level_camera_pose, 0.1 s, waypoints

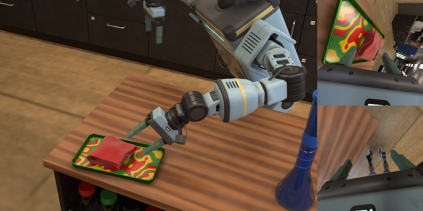R -13 686 1473, 0 100 0, -35 0 94, 110. L -51 817 965, -79 61 -9, -61 -79 0, 72. Camera 891, 1 57 82, 100 -1 0
R497671618500600500465500594110 L487704491421561491439421500072

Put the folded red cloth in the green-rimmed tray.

R497672618 L485706488421561500439421505044
